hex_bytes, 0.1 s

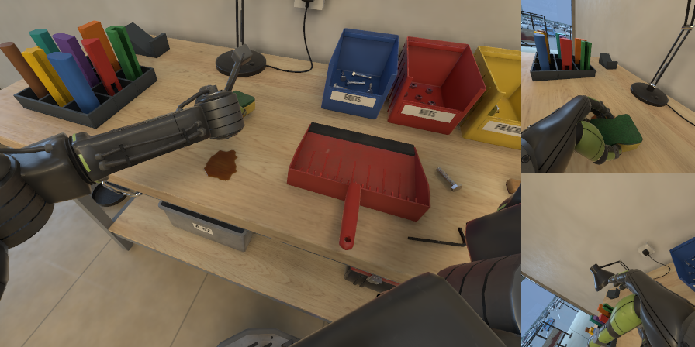R 32 -21 340, -95 4 30, 30 3 95, 96, tips 15 -12 123, 21 106 124, 4 106 125, -13 107 122, -28 104 102. L -73 352 516, 37 67 64, 84 5 -54, 46, tips 15 -15 125, 24 -74 126, 6 -76 126, -10 -41 65, -22 -40 58. Camera 395, 0 76 65, 100 0 0

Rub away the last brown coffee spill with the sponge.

8008008008008008000008008008008008008008008008008008008008008008007D881A84C7EF800823AED800800800800800800800800800800800800800800800
